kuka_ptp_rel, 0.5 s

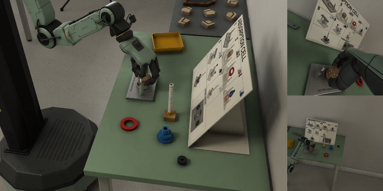R joints 17 7 116 -6 -87 8, 576 -156 55, 0 0 -100, 89 -46 0, 42, tips 20 25 148, 30 86 150, 8 86 150, -14 52 67. Torso joints 630. Camera 762 -1165 851, -14 74 -66, 98 18 -1

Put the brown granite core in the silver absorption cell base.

PTP_REL {A1 0.09, A2 -0.47, A3 -0.35, A4 0.07, A5 0.81, A6 0.03}
GRIP(27.6)
